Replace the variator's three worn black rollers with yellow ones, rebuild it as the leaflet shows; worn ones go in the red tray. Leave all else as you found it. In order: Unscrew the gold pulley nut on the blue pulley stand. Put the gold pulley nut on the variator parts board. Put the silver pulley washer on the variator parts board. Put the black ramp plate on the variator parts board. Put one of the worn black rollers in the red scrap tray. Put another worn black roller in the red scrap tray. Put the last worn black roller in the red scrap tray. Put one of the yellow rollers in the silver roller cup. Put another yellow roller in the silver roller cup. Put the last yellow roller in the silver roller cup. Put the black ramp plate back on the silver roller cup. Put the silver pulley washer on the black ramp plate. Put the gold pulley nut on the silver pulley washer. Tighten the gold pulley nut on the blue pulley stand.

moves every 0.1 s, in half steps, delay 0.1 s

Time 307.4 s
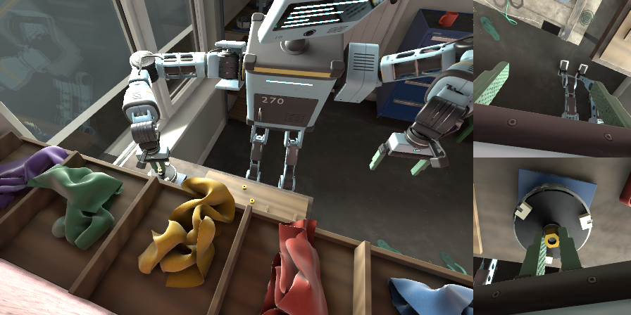C550 R418695393500600501402500483018e405621466 L617646356500600500402500517110e669582412

R500500500501386498500
R500500500501386498500e500496497
R500500500500388500500
R500500500500388500500
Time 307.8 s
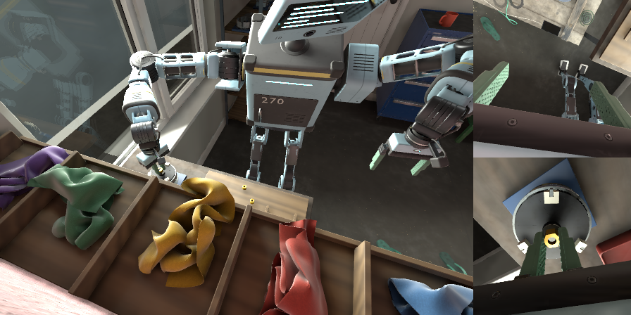C550 R418695393500600501449501414018e405621466 L617646356500600500402500517110e669582412

R500500500502386501500
R500500500502386501500e501496496
R500500500500388500500
R500500500500388500500
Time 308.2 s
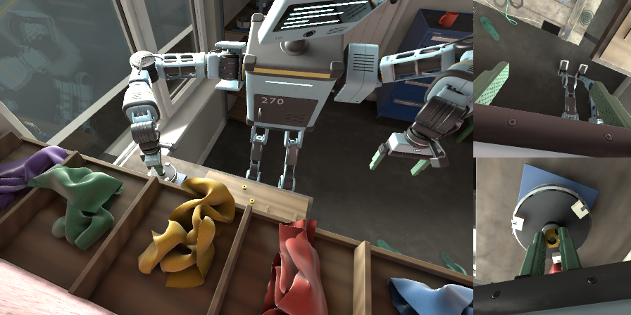C550 R418695393500600501531500405018e405621466 L617646356500600500402500517110e669582412

R500500500502386501500
R500500500502386501500e500496500
R500500500502386501500
R500500500502392501500
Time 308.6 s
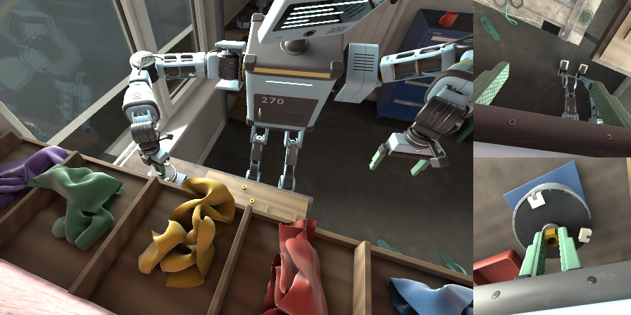C550 R418695393500600500592500460018e405621466 L617646356500600500402500517110e669582412

R500500500502430501500
R500500500502474501500
hold
R500500500500500500500
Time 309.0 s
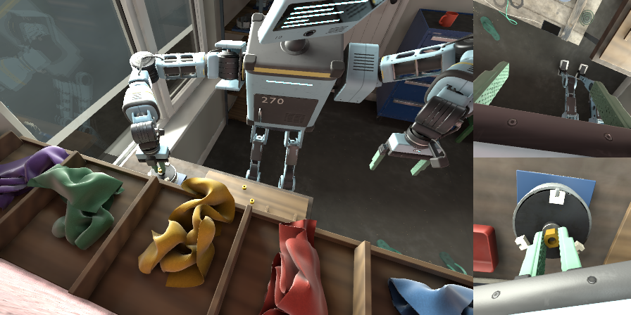C550 R418695393500600501600500501018e405621466 L617646356500600500402500517110e669582412

hold
R500500500500504500515
R500500500500532500508
R500500500500564500500
R500500500500590500500e500494497
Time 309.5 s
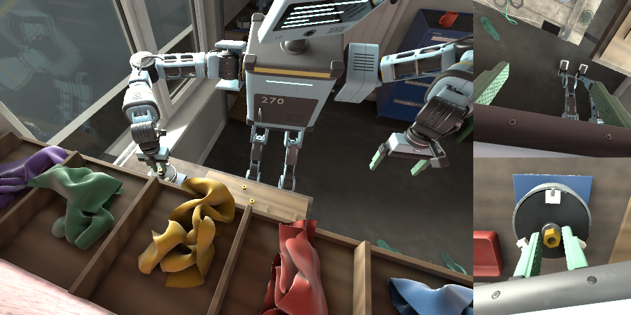C550 R418695393500600501599500485026e405621466 L617646356500600500402500517110e669582412

R500500500500606500500
R500498500500612500500
R500500500500612500500
R500502500500612500500e501496496
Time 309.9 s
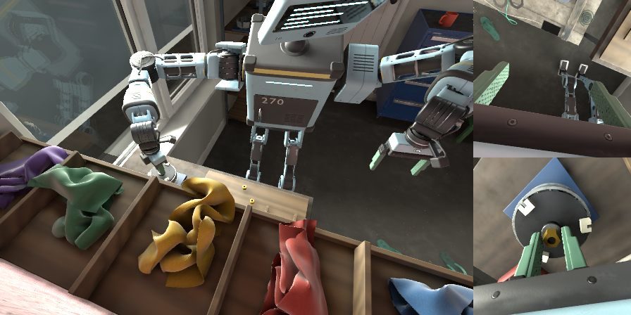C550 R418695393500600501559501419026e405621466 L617646356500600500402500517110e669583412

R500500500500614500500
R500498500499614502500
R499502502500614500500
R500500500500612500500e500496500
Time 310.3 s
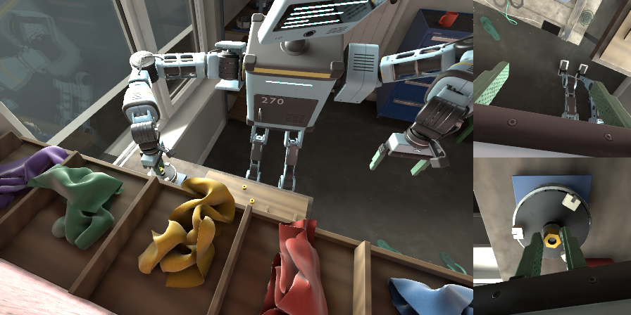C550 R418695393500600501478501402026e405621466 L617646356500600500402500517110e669582412

R500500500500612500500
R501498498499614502500
R500502500499614502500
R500500500499612502500e500498500
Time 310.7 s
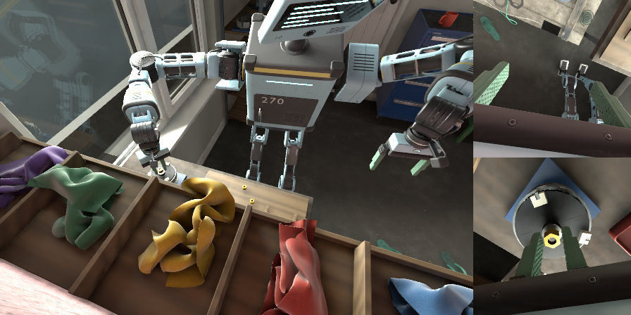C550 R418695393500600501412501453026e405621466 L617646356500600500402500517110e669582412

R500500500500612500500
R501500498500612500500
R500502500500614500500
R500500500500614500500e500496497
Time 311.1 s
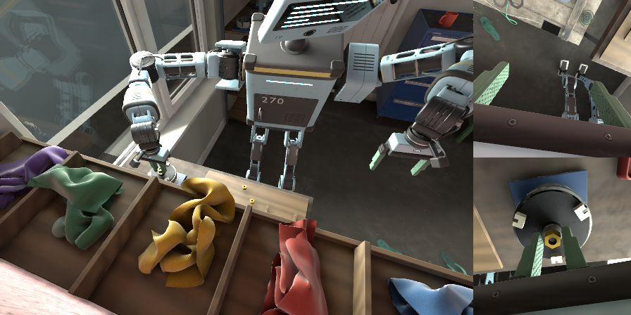C550 R418695393500600501406500535026e406621465 L617646356500600500402500517110e669582412

R500498500499614502500
R500498500499612502500
R500498500500612500500
R499502502500614500500e500496500
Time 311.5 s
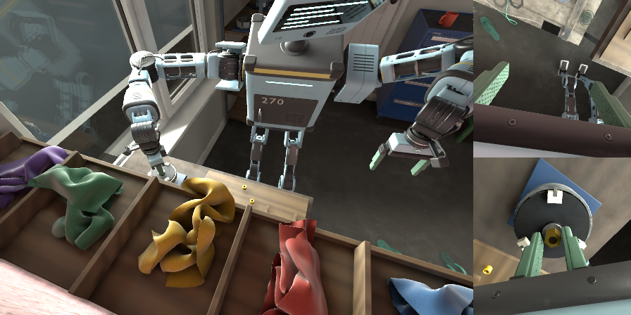C550 R418695393500600501465499593026e405621466 L617646356500600500402500517110e669583412

R500502500500614500500
R501500498500610500500
R500500500500574500500
R500500500500530500500
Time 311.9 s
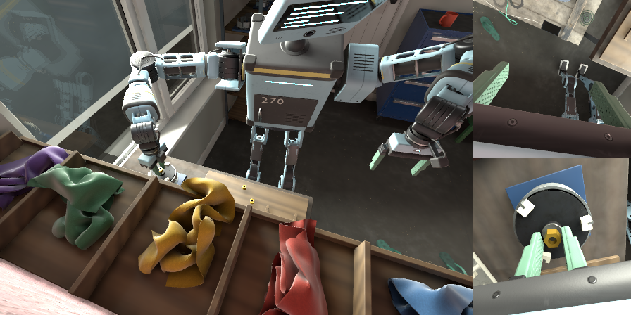C550 R418695393500600501544499590026e405621465 L617646356500600500402500517110e669582412

hold
hold
R500500500500492500487
R500500500500484500500
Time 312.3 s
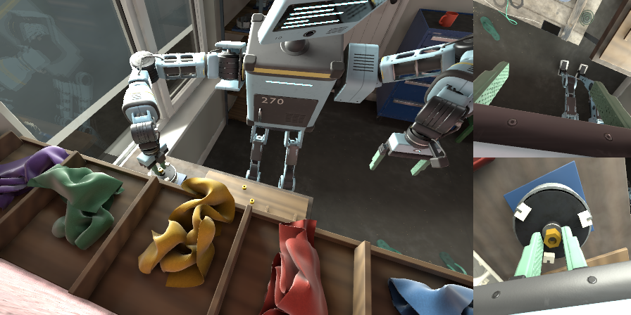C550 R418695393500600501549499587026e405621466 L617646356500600500402500517110e669582412

R500498500500462500500
R500498500500438500500e500494500
R500498500500414500500
R500498500500396500494
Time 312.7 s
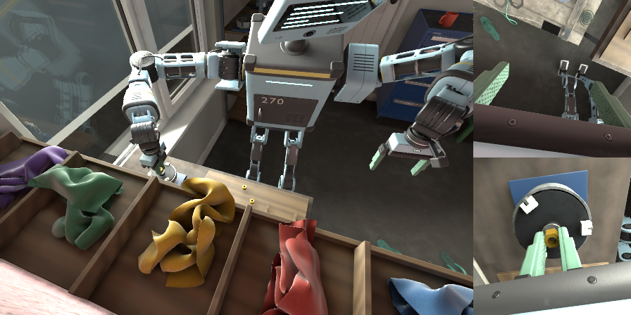C550 R418695393500600501515499599018e405621466 L617646356500600500402500517110e669582412

R500498500500390500500
R500498500500390500500e500496500
R500498500500388500500
R498498499500388500500
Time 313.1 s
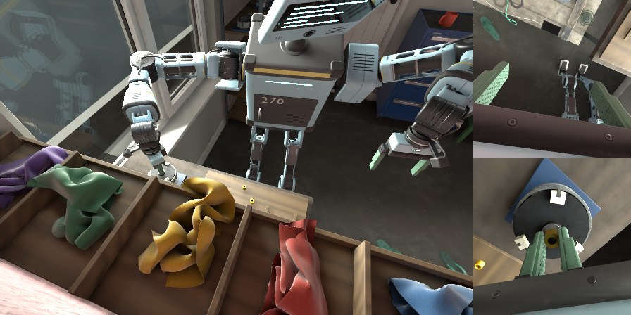C550 R418695393500600501438499578018e405621466 L617646356500600500402500517110e669582412

R500496500501388498500
R500496500501388498500
R500496500500388500500e500494500
R501496498500388500500
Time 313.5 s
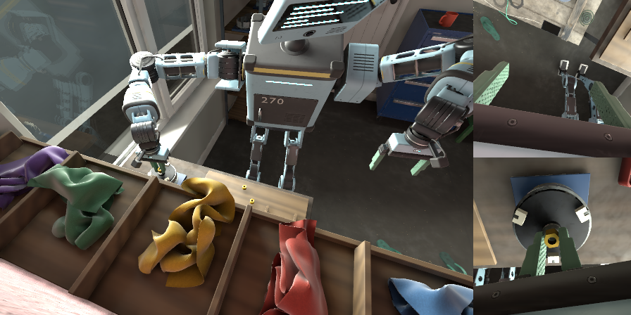C550 R418695393500600501400500505018e405621466 L616646356500600500402500517110e669582412

R501496498500388500500
R501496498500390500500
R501496498500388500500
R501496498500388500500e500496497
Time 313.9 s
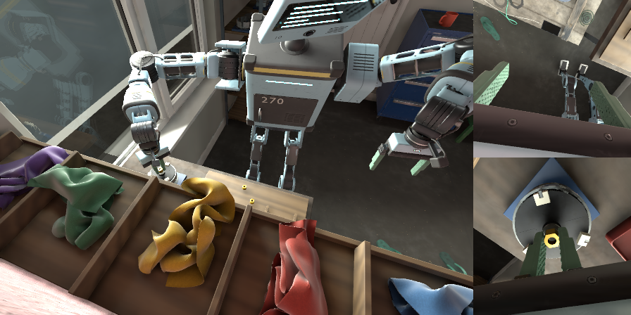C550 R418695393500600501429501429018e405621466 L616646356500600500402500517110e669582412

R500496500503388500500
R500498500501388498500
R500498500500390500500
R500500500500398500500e500496500
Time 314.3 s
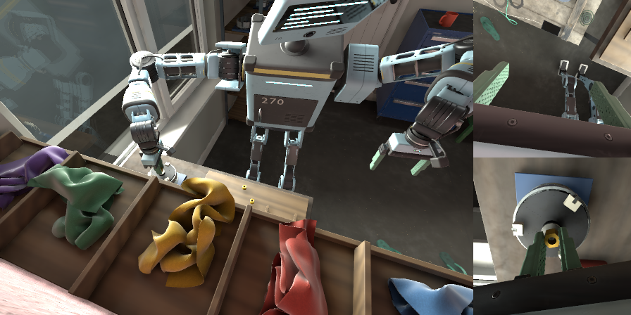C550 R418694393500600501506501400018e405621466 L617646356500600500402500517110e669583412

R500500500500434500500
R500500500
hold
hold
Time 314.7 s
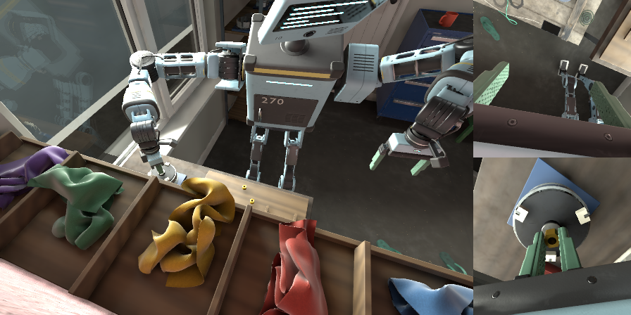C550 R418694393500600501544501410018e405621466 L617646356500600500402500517110e669582412

R500494500
R500486500
R506476499
R515474494
R539492482
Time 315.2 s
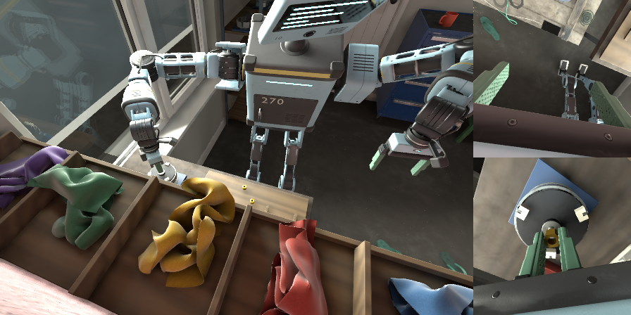C550 R418691393500600501544500410018e405620466 L617646356500600500402500517110e669582412

R563514471
R581526464
R588528459e521486428
R590530459
